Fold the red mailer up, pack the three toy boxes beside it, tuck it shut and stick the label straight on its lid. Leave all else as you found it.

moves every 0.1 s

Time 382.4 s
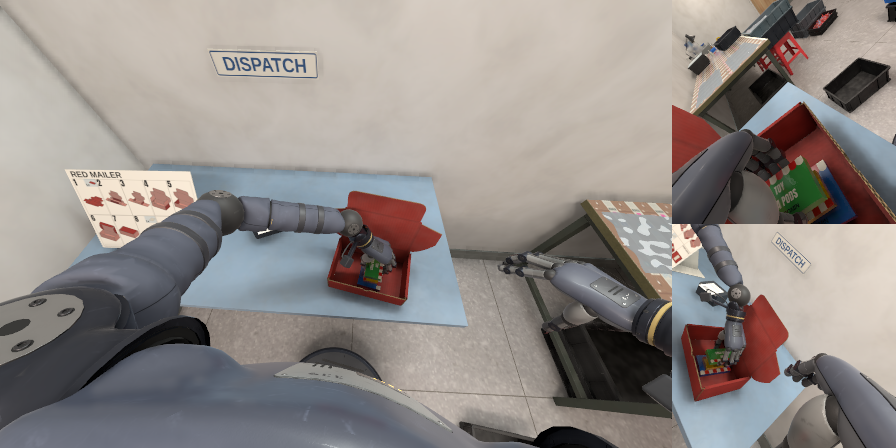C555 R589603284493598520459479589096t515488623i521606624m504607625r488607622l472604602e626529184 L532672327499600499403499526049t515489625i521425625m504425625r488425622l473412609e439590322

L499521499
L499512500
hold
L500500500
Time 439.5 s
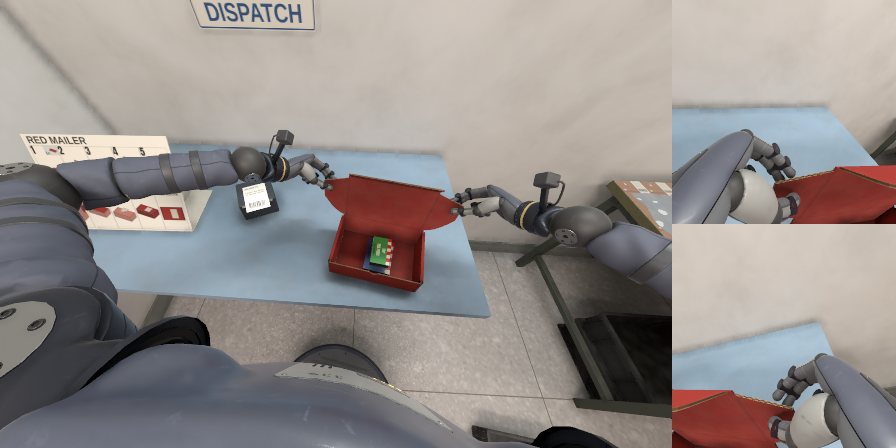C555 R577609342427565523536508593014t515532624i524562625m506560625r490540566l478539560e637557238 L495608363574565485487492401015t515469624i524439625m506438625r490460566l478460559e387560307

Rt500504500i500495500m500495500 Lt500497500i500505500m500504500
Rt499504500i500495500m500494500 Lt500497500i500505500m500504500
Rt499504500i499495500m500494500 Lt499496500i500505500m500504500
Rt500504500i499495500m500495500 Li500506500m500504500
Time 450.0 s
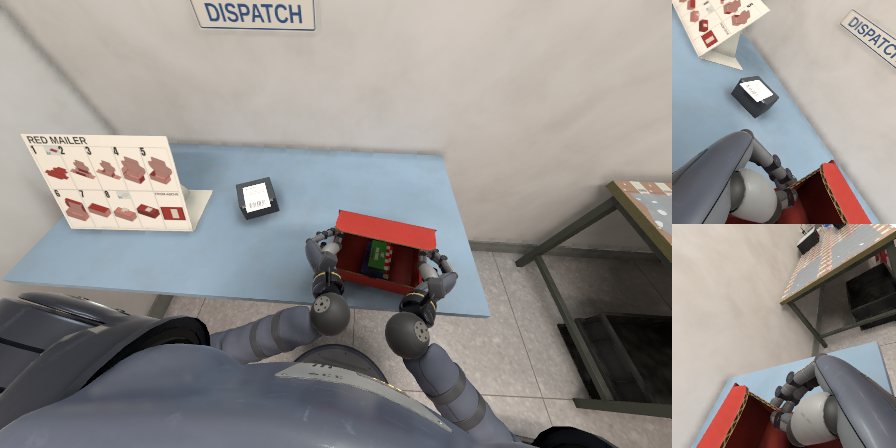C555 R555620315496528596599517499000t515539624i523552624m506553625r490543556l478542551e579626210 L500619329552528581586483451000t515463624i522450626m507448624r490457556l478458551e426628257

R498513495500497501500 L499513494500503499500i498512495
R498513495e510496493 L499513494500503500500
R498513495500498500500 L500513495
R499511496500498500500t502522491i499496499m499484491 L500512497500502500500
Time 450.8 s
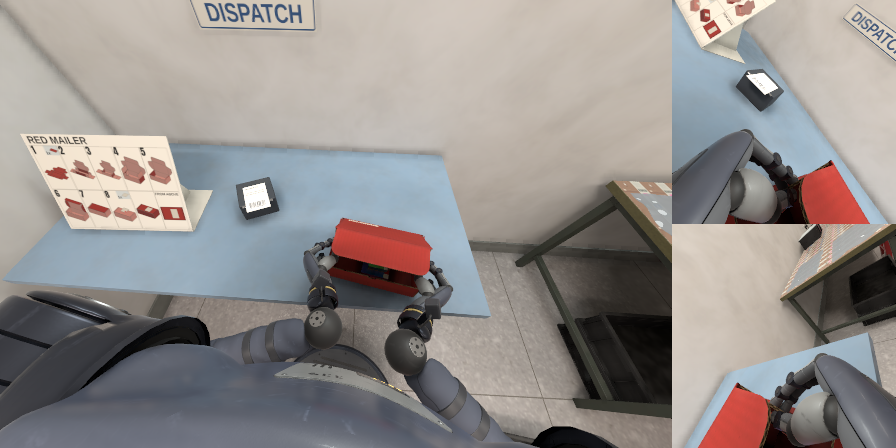C555 R554627311493526596598517503000t515539624i524553625m508554626r490543556l478542551e583624205 L499627325555526580584483448000t514462624i523449626m507448625r490457556l478458551e420626253

R499503500
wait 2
Rt502520492
Rt501510497i499498499m498492496 L501502500t501482494i498510496m499505498
R498501500t500499500i500501500m500501500 L500502501t501484494i499509496m499504498
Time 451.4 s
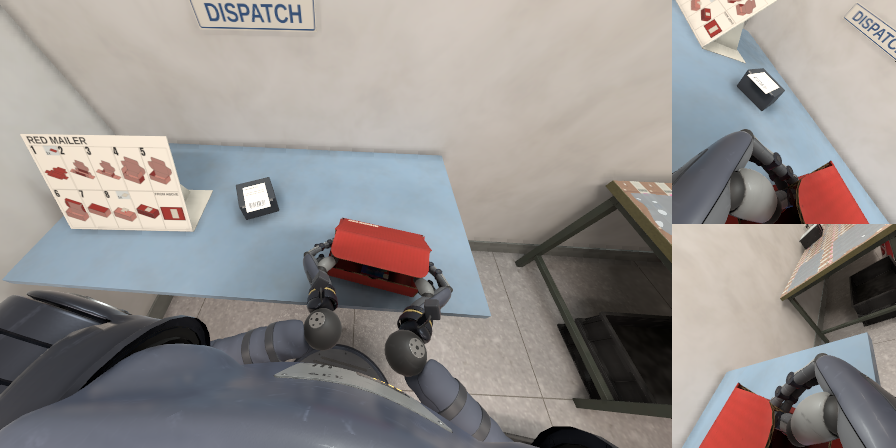C555 R554628310492526596598517503000t515538624i524553625m508554626r490543556l478542551e583624205 L498628325555526580584483448000t514463624i523449626m507448625r490457556l478458551e419626253

R498501494t500498500i500502500m500502500 L499502501t500486495i499508497m499503499
R498500486t500497500i500503500m501503500 L498501501t500487495i498507497
R502499477500497500500t500497500i500503500m500503500 Lt500488496i498506498
R507497472500495500500t500492500i500508500m500510499r500498502l500499502e527482478 L500501500500501500500m500503498
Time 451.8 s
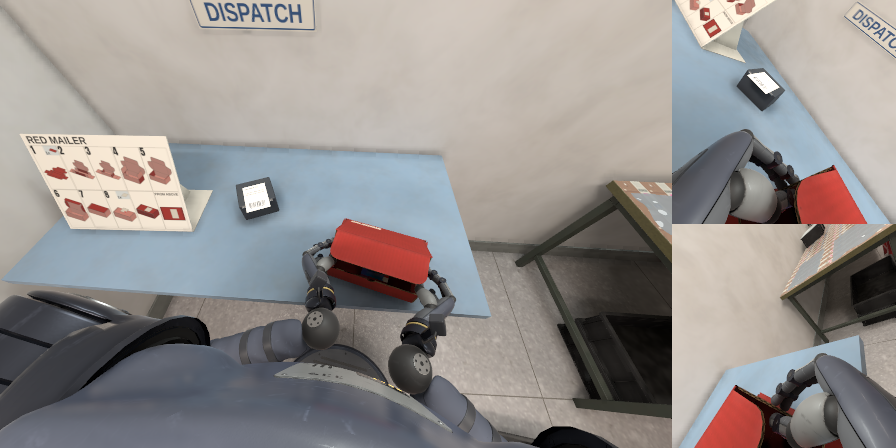C555 R554628303489527596598517506008t515535625i524557625m508558626r490543556l478542551e586621200 L498628325555526579583483447000t514463624i524450626m506447625r490457556l478458551e418626253

R516496478499491499500t500490500i500513500m500514498r500499504l500499503 Lt501489496
R526495488498488498500t500491499i500510500m499510499r500498507l501498506 Li498505498
R531493498497485498500t500495500l500499504e553457489
R532490504497484497500m498499500r500500504e547454491 Lt501489497m499503499
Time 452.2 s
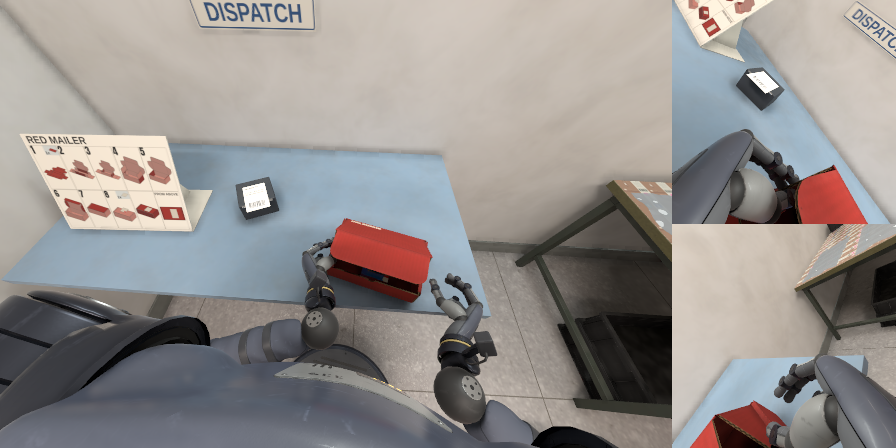C555 R564625299472530591596515524029t515525624i524568625m507570625r490541562l478540556e605607193 L498628325556526579583483447000t514463624i524450626m507447625r490457556l478458551e418626253

R526488508496485495500m499499500r500500502l500500502e539458497
R520488511494485494500r500500502e533463504
R516487515493486492500e528468510
R514485517493487491500r500500502l500500502e525472515
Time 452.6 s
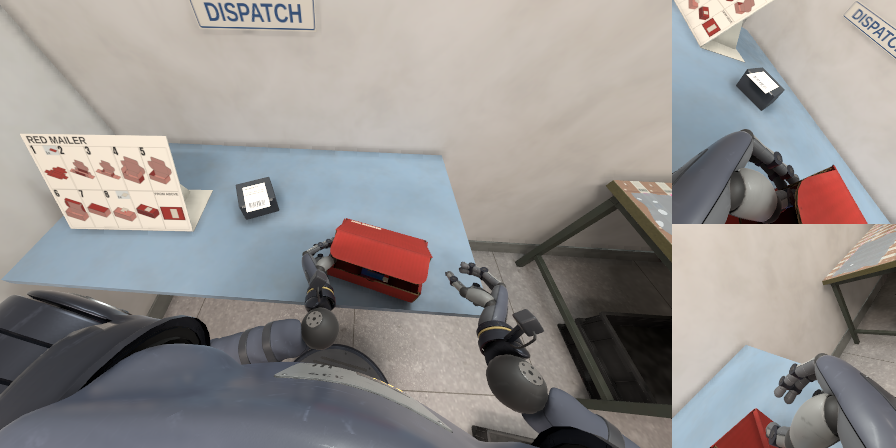C555 R572620304457541580590509543029t515525625i524568625m506569625r490541565l478540558e620591195 L498628325556526579583483447000t514463624i524450626m506447625r490457556l478458551e418626253

R512483520493488491500r500499501e523474518
R510484521493488491500r500499501l501499502
R509484520492488491500
R507484519492488490500
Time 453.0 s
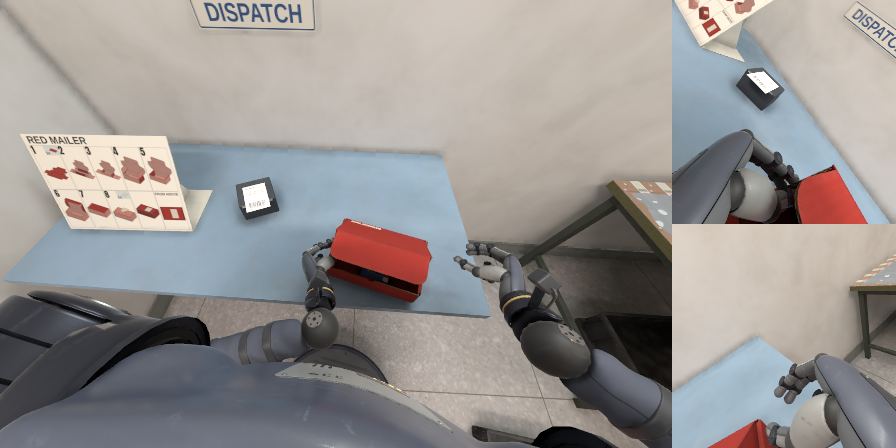C555 R576614312450556567581503558029t515525625i524568625m506569625r490540566l479539560e630579204 L498628325556526579583483447000t514463624i524450626m506447625r490457556l478458551e418626253

R504483517492488490500
R501482514491489490500
R498481512491490490500
R495481512491490490500
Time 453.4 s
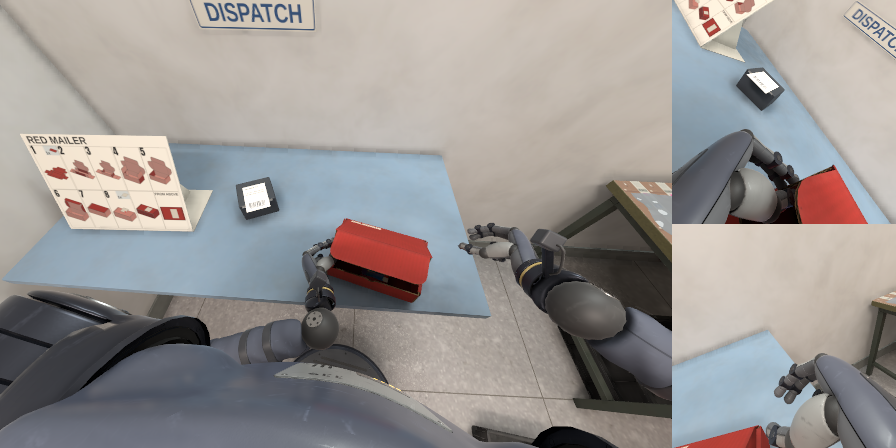C555 R576606317450571551571499570029t515525625i524568625m506569625r490540566l479539560e634572213 L498628325556526579583483447000t514463624i524450626m506447625r490457556l478458551e418626253

R492482512490490490500
R489482511490489490500
R487485510491489489500
R486488509491490489500
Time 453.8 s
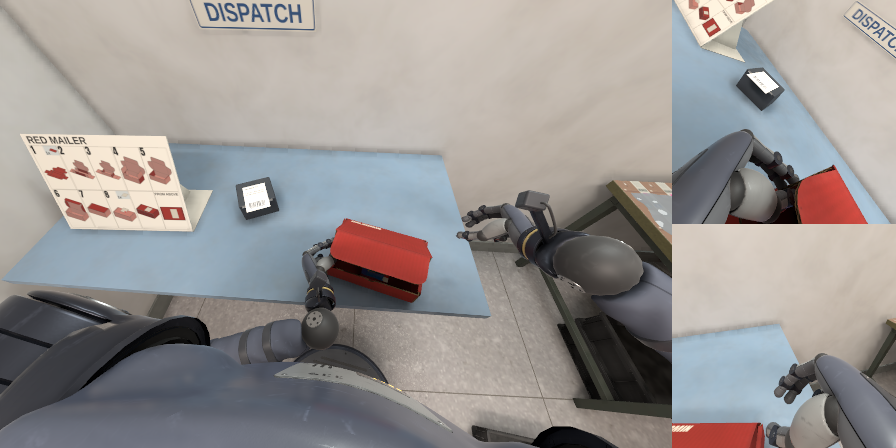C555 R571600321456584533559499581029t515525625i524568625m506569625r490540566l479539560e633577226 L498628325556526579583483447000t514462624i524450626m506447625r490457556l478458551e418626253

R484491506490490490500
R481494503489491490500
R476496500489491490500e487505549
R471497499489491490500
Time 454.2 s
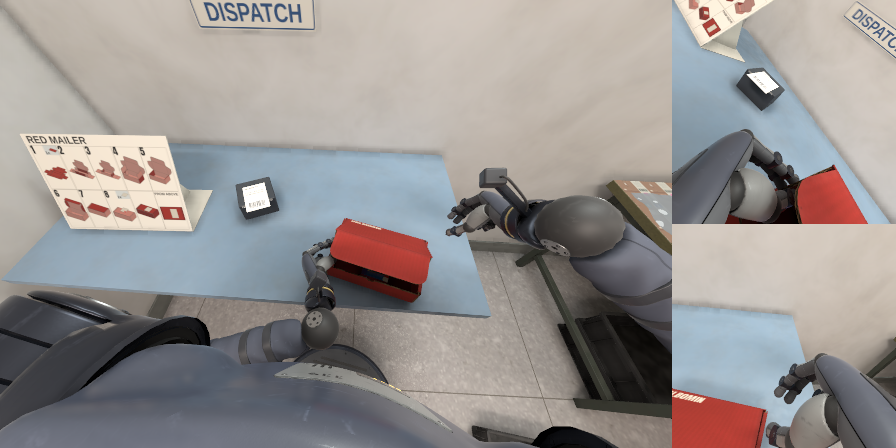C555 R563597321466593513548505588029t515525625i524568625m506569625r490540566l479539560e629581245 L498628325556526579583483447000t514462624i524450626m506447625r490457556l478458551e418625253

R468497499488491490500e479500555
R465497499488492490500
R464498499489492490500e474487554 Lt502489496
R463499498489491491500e475477550
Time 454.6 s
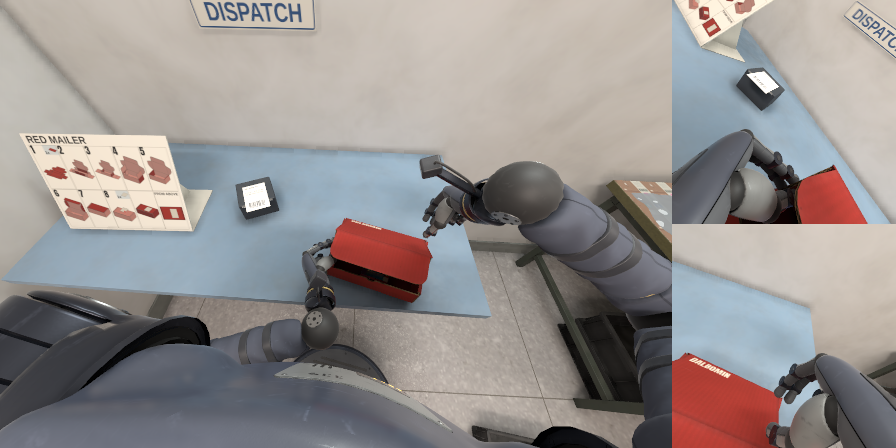C555 R548597319480598494538514592029t515525625i524568625m506569625r490540566l479539560e619579268 L498628325556526579583483447000t514463624i524450626m506447625r490457556l478458551e418626253

R464501499491492492500e477473543
R464504499492492494500e477474536
R465507500493493496500e478475531
R467508501494493497500e478476527
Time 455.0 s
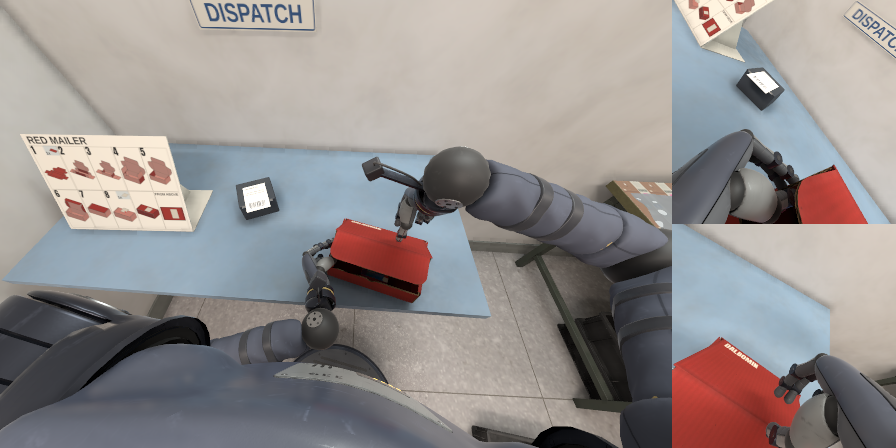C555 R533599318490598481529521593029t515525625i524568625m506569625r490540566l479539560e609568285 L498628325556526579583483447000t515463624i524450626m506447625r490457556l478458551e418625253

R474507502496495497500e481479521
R481505502497496498500e486482515
R489503500
hold
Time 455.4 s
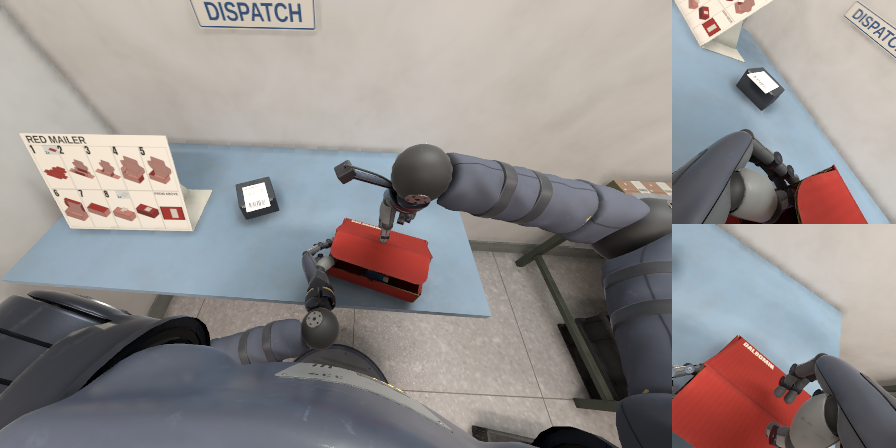C555 R527601319494597477525524594029t515525625i524568625m506569625r490540566l479539560e602561292 L498628325556526579583483447000t515463624i524450626m506447625r490457556l478458551e418626253

hold
hold
Rt500499500i500502500
Rt500492501i500511502m500506501r500499505l500500501
Rt500478501i499522502m499518502r499502527l501497512
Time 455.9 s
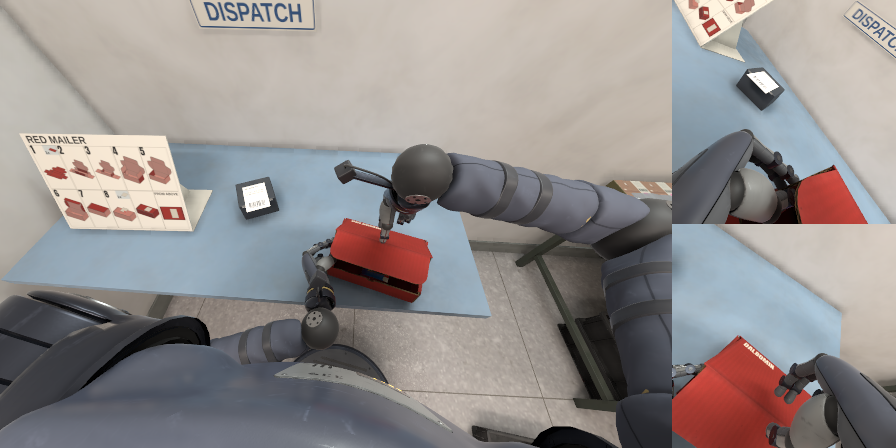C555 R527601319494597477525524594032t515523625i524571626m506570625r490540567l479539560e602561292 L498628325556526579583483447000t515463624i524450626m506447625r490457556l478458551e418626253

Rt500469499i498532499m498530501r497527550l499509537
Rt500472498i497524498m498531499r497554549l495541547
Rt500482497i498514497r498563528l491562531
Ri499506498r500537508l494553507
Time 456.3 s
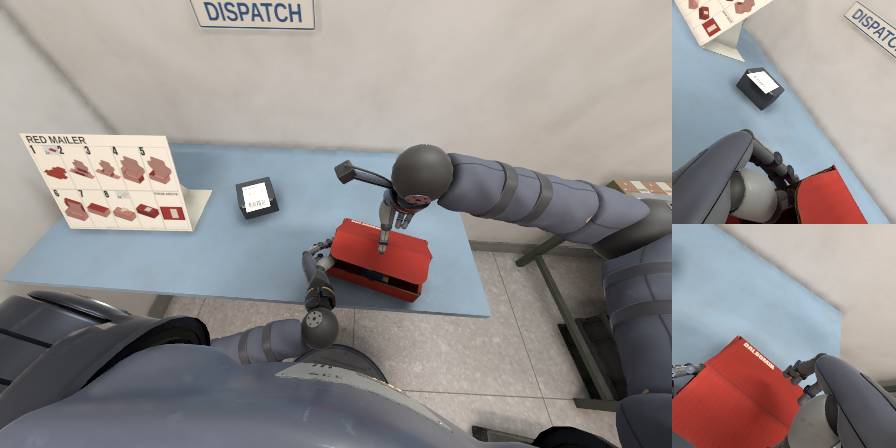C555 R527601319494597477525524594096t515491624i521603625m504603626r487586623l475573610e602561292 L498628325556526579583483447000t515463624i524450626m506447625r490457556l478458551e418626253

Rr501517499l498527495
Rr500508499l500511495
hold
Rl500504498
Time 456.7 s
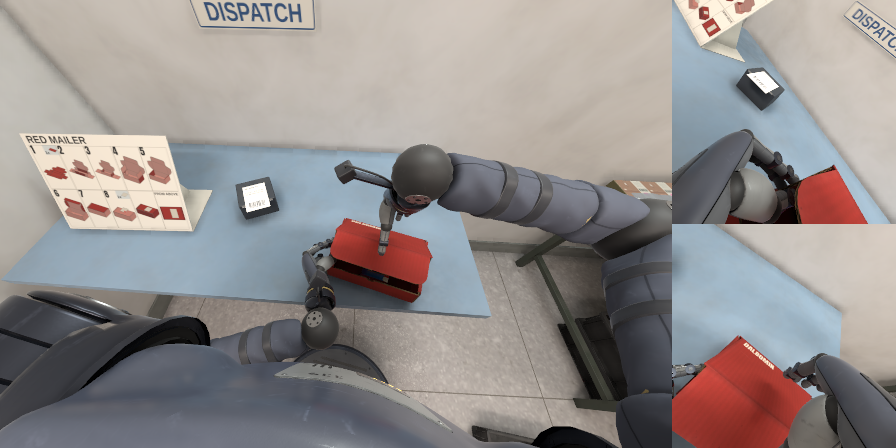C555 R527601319494597477525524594096t515488623i521602626m504606625r487606622l472602603e602561292 L498628325556526579583483447000t515463624i524450626m506447625r490457556l478458551e418626253

hold
hold
hold
R500502500t500505502i500498500m500495500r500495500l500497502e501495500
R500505500499501500500i500498500
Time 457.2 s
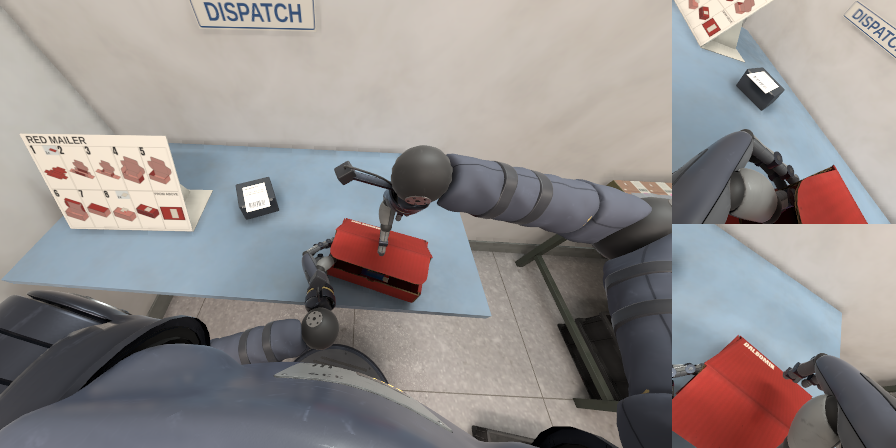C555 R527602319494597477525524594096t515490624i521599626m504603625r487604622l472603603e602561292 L498628325556526579583483447000t515463624i524450626m506447625r490457556l478458551e418626253

R501509500498502500500i500500499m499500500r500495500l500496502e502495500
R501511499498502501500t500509501i500503499m500501500l500498501
R501512499498503501500t500501500i500505498m500498500e503500498
R501514498498503501500t500504501i500504499m500497500
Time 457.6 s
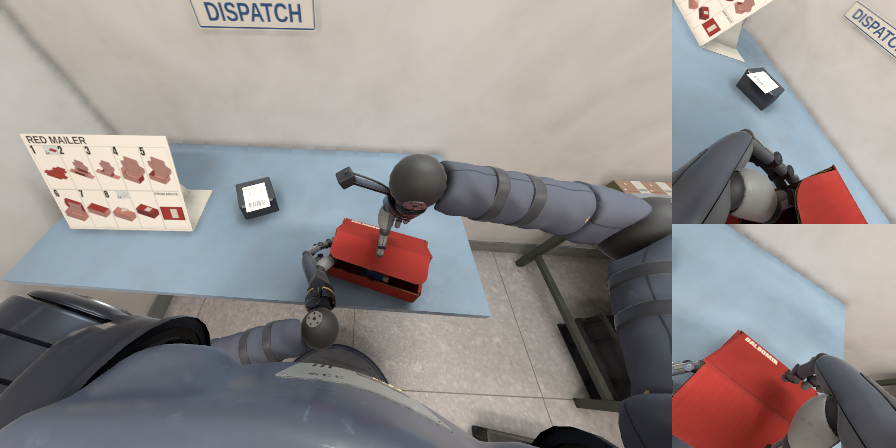C555 R527607318492596474528527592088t515496625i521596627m504602625r487601622l472600605e603561291 L498628325556526579583483447000t515463624i524450626m506447625r490457556l478458551e418626253

R501514499498503500500t500513502i500498501m500493501
R500514499498502500500t500499500i500504499m500499500
R500513499t500506500i500501499m500498500
R500512499500501500500t500490498i500504499m500502500
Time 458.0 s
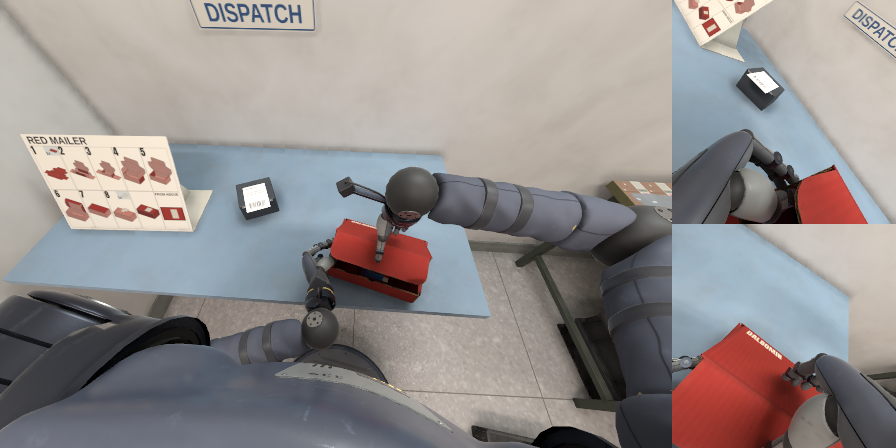C555 R527613317491596472531530591082t515501626i521598626m504599625r487601622l472600605e603564291 L498628325556526579583483447000t515463624i524450626m506447625r490457556l478458551e418626253

R501510500i500501499m500501500
R501508500t500492498
Rt500495499
R500501500t500497499
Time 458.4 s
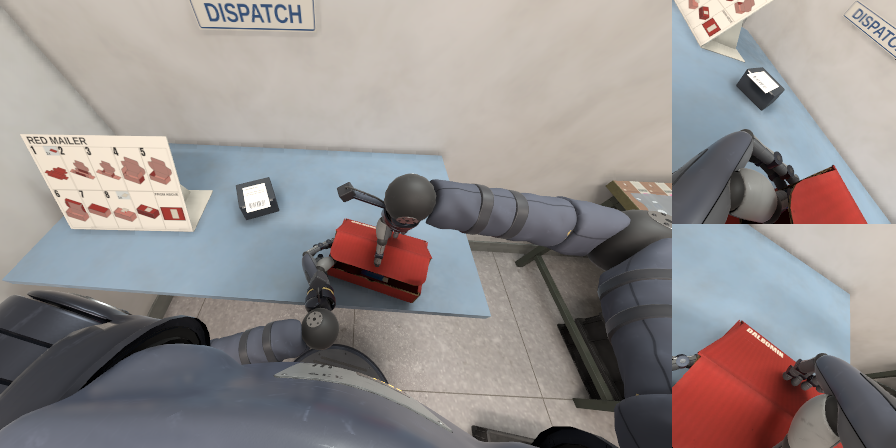C555 R527615318491596472531529590093t515492624i521599625m504600626r487601622l472600605e603565290 L498628325556526579583483447000t515463624i524450626m506447625r490457556l478458551e418626253

hold
hold
Rt500501500 Lt502494498i499502499m500502499
Lt500499500i500501500m500501500
Lt500501500i500498500m500498500
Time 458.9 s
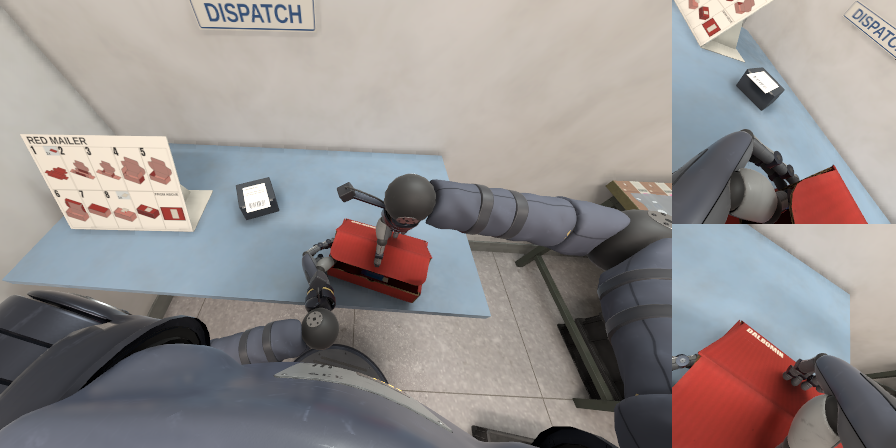C555 R527615318491596472531529590093t515491624i521600625m504600626r487601622l472600605e603565290 L498628325556526579583483447000t515463624i524449626m506447625r490457556l478458551e418626253

Rt500502501 Lt500503500i500497500m500497500
Lt500504500i500496500m500496500
Rt501503501 Lt500508500i500487499m500492500r500501502l500501501
Lt500511500i501480499m500488500r500500504l501503503
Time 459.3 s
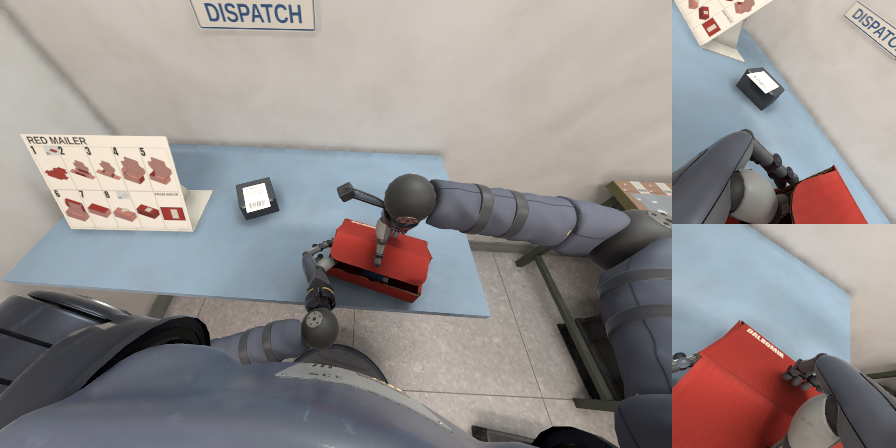C555 R527615318491596472531529590093t515492624i521600625m504600626r487601622l472600605e603565290 L498628325556526579583483447009t514468625i524446627m506442625r490457556l478458551e418626253

Lt501507500i500483498r500502506l500501504
Rt501503500 Li500491499r500501503l500501503
Lr500503504l501501506
Li500501501r500502503
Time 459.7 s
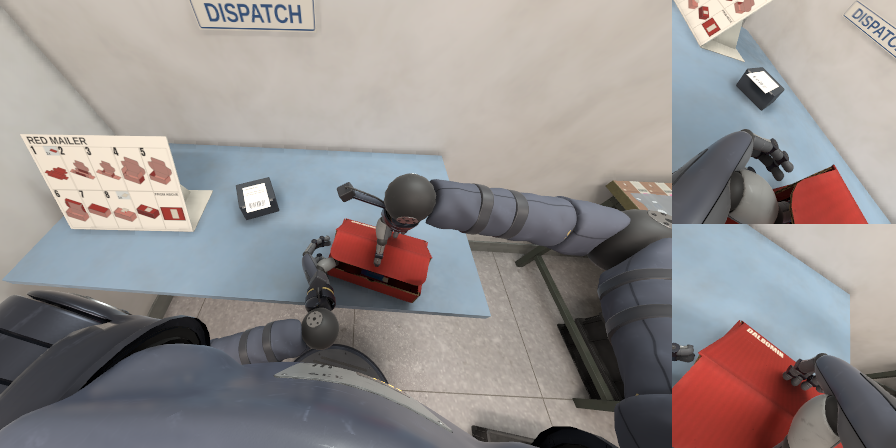C555 R527615318491596472531529590092t515493624i521600625m504600626r487601622l472600605e603565290 L498628325556526579583483447029t515475625i524431625m506432625r490459562l478461555e418626253

Lr500501503
L499500497r500500502
L498499492e496500498
L494499487r500499501
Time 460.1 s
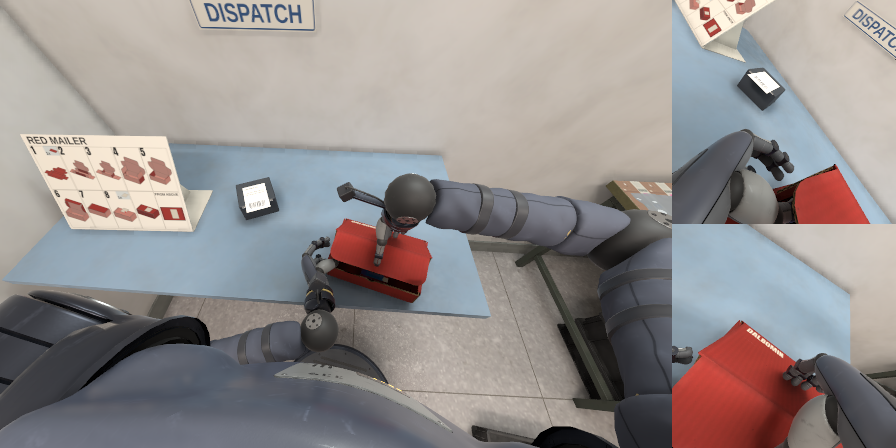C555 R527615318491596472531529590091t515493624i521600625m504600626r487601622l472600605e603565290 L497628323556526579583483447028t515475625i524431626m506432625r490460565l479461559e417625252

Rt500502501 L490499484500501500500
L485500484500503500500
Rt500503501 L479499487500506500500
L476498494500508500500e458477506
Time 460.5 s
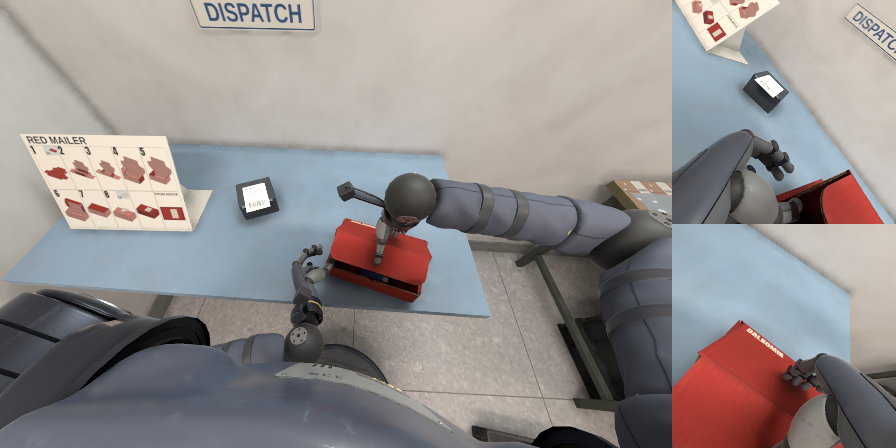C555 R527615318491596472531529590091t515494624i521600625m504600626r487601622l472600605e603565290 L491628317559526576581483443028t515475625i524431626m506432625r490460566l479461559e407621249

Rt499502501 L476497503500510500500
L478495511500511500500
L480493516500511500500e462467512
L483493517500510500500e471472504
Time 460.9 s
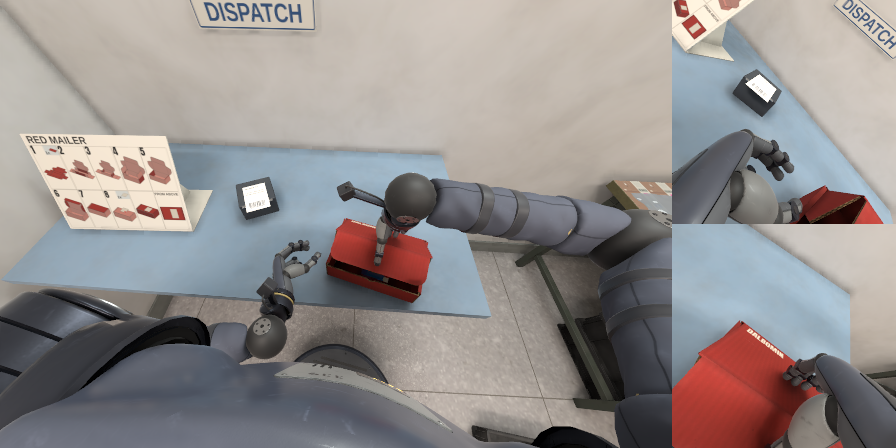C555 R527615318491596472531529590091t515494625i521600625m504600626r487601622l472600605e603565290 L482626320570526566571483432028t515475625i524431626m506432625r490459566l479461559e390608255

L487494515500508500500e480480499
Rt500501500 L492496510500505500500
L497498505
Rt500500499
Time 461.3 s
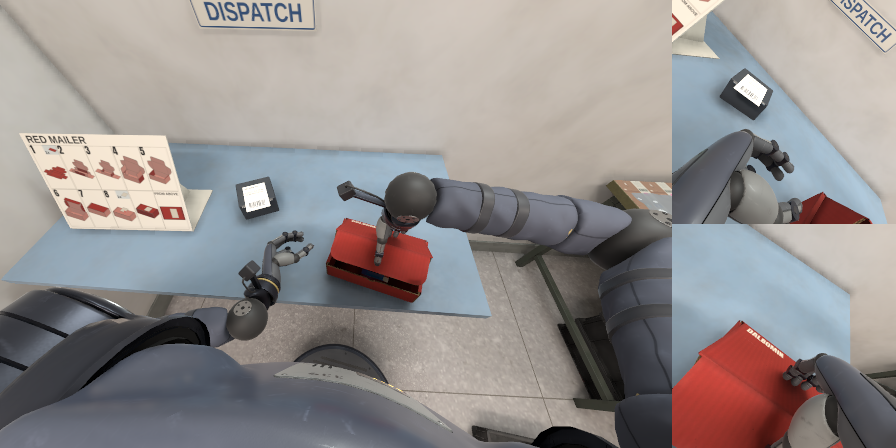C555 R527614318491596472531529590090t515494625i521600625m504600626r487601622l472600605e603565290 L479624324576526560565482426028t515475625i524431626m506432625r490459566l479461559e384601255

hold
hold
R499504498506500498500t500504501i500498500m500499500r500496500l500497501
R498508496511500496500t500515502i500493501m500496500
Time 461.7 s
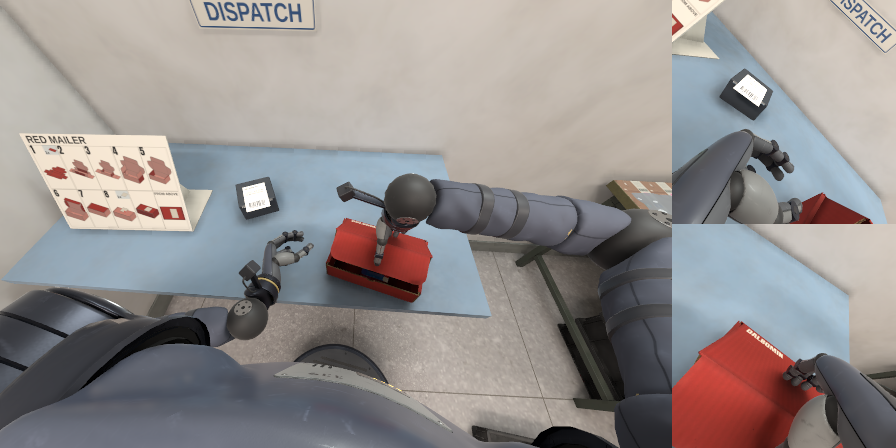C555 R527615318492597475532526591090t515494624i521599625m504600625r487600622l472599605e603565290 L479624324575526560565483426028t515475625i524431626m506432625r490459566l479461559e384602255

R498508496511500497500t501525502i500487502m500493500l500498501
R499505497507500498500t501524501r500496500l500497502
R499503499503500499500t501513500i500492501r500496500
R500502500t500500499i500497500m500499500r500494500l500495502
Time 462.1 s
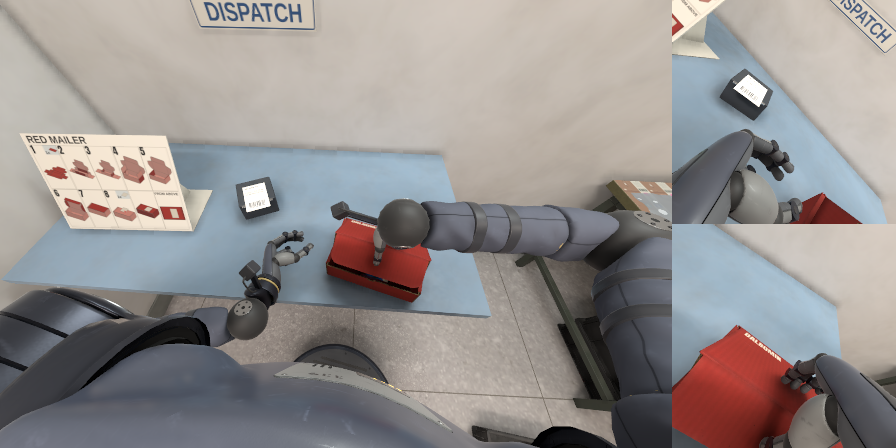C555 R527617317495599486532515594068t515510626i521592627m504593625r488595622l472596607e602567291 L479624325575526560565483426028t515475625i524431626m506432625r490459566l479461559e384602256

Rt500496499i500499499
Rt500498500i500497500m500499500r500495500l500496501
Rt500502500i500497500m500498500
Rt500503500i500498500l500498501
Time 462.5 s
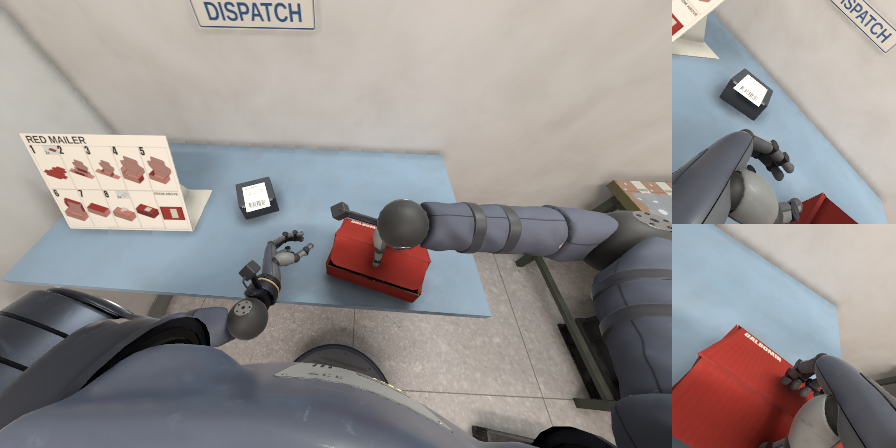C555 R527617317495599486532515594072t515505625i521591626m504592625r488589622l472590608e602567291 L479624325575526560565483426028t515475625i524431626m506432625r490459566l479461559e384602255

R500501500501500499500m500499500
R500505500507500497500t500504500i500498500
R500509499513500495500m500499500r500498500l501498500e494502504
R499509498513500496500t500503500
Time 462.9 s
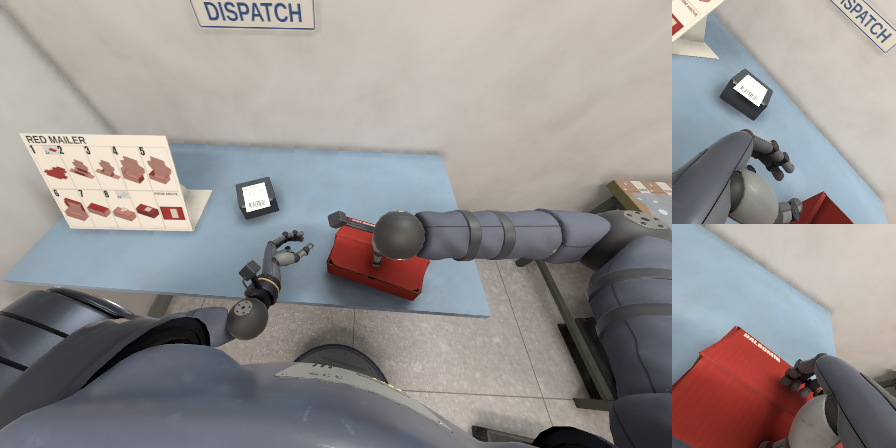C555 R527619317499600495533505594070t515506625i521590626m504591625r488588622l472589609e600567292 L479624325575526560565483426028t515475625i524431626m506432625r490459566l479461559e384602255

R499506498509500497500t500501500
R500504499505500498500t500499500i500501500
Rt501495500i500503500m500501500r500506500l500504499
R500500500500500500500t501494500
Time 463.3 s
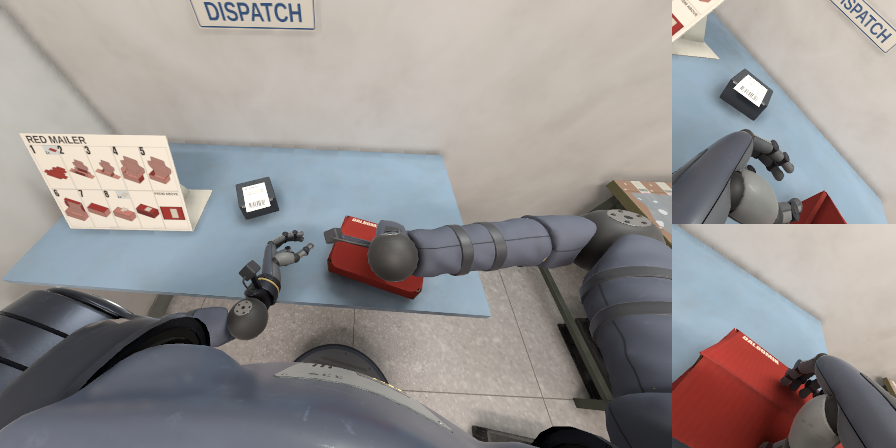C555 R527620317502600504533496594071t515504625i521590626m504591625r488588622l473589609e598568292 L479624325575526560565483426028t515475625i524431626m506432625r490459566l479461559e384602256

Ri500502499
R500500500t500497499m500501500
Rl500501500
hold
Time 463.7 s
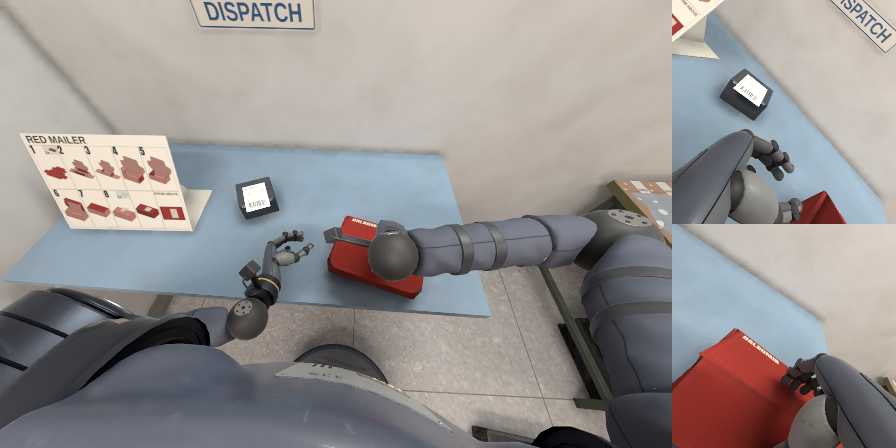C555 R526620316501600503532496595078t515499624i521592625m504592625r488592622l473592608e598568292 L479624325575526560565483426028t515475625i524431626m506432625r490459566l479461559e384602255

Rl500502500
Rt500503500i500497500m500498500r500499500l500499500
R500503500506500498500t500505501i500498500m500499500r500495500l500496501
R500506500513500496500t500516501i500492501m500496500
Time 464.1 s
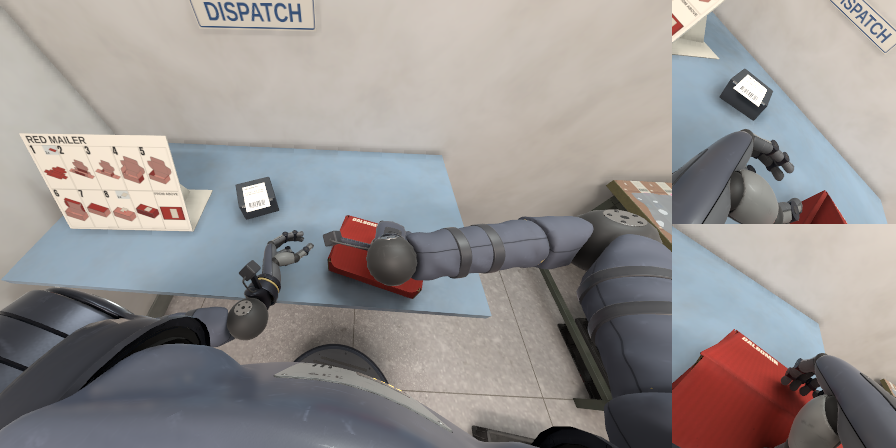C555 R527621317503600509532490594075t515501624i521590625m504591625r488590622l473588610e598569293 L479624325575526560565483426028t515475625i524431626m506432625r490459566l479461559e384602256

R499508499514500496500t501531498i500486500m500492499
R499508498511500496500t502540494i500480499m500489499l499503499
R500506499506500498500t500495500i500502500m500499500l499502499
R500503500503500499500t500481501i500509500l499504499
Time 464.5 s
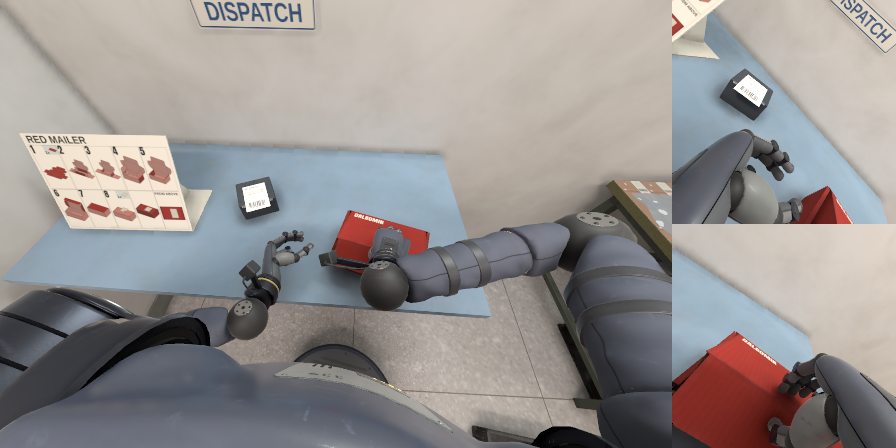C555 R527623317507597522532477592044t515523624i521580626m504584625r488588622l473585610e594572294 L479624325575526560565483426028t515475625i524431626m506432625r490459566l479461559e384602256

Rt499470502i500513500
Rt500481499i500504499
Rt500488499
Rt500495499i500499500
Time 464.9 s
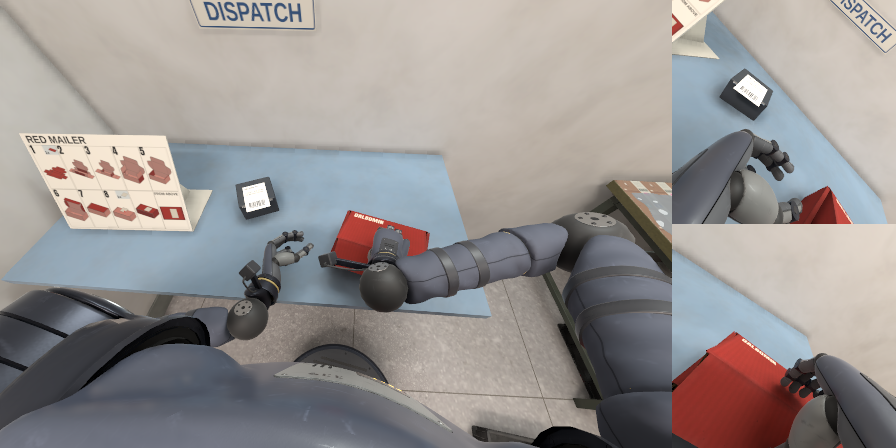C555 R527623317508597523532476592075t515497624i521587625m504587625r488588622l472590609e594572294 L479624324575526560565483426028t515475625i524431626m506432625r490459566l479461559e384602255

Rt500499499
Rt500503500
Rt500504500
Rt500506501 L501499504500502501500t500508500i500493500m500492500
Rt500506500 L502499512500504502500t500516500i500484500m500483500e499498503
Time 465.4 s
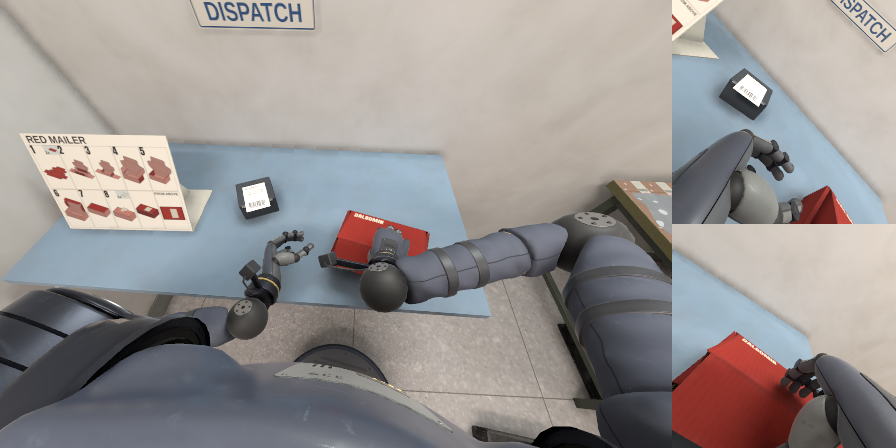C555 R526623317508597523532476592073t515500624i521587625m504587625r488588622l472590609e594572294 L479623325576527559564483425031t515476625i524430626m506431625r490459566l479461559e384601256

Rt500507500 L502498523501508504500t500523500i500477500m500476500e498497504
Rt500507500 L503497530501511505500t500526500i500474500m500474500e497495510
Rt500506500 L504495536501513507500t500522499i499481499m500477500e497494518
Rt500505501 L507494539501515508500t500515498e499493523
